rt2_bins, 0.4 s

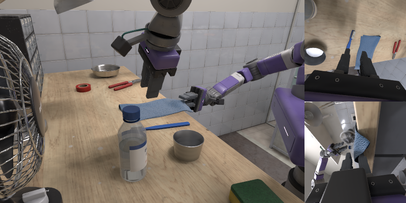R 477 20 890, 40 90 19, 14 14 -98, 20. L 510 275 1025, 30 -30 -91, 64 -64 42, 28. Camera 342 706 1192, 32 -86 -40, -94 -35 1

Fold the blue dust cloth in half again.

0 131 129 128 117 132 151 201 128 128 128 128 128 128 178
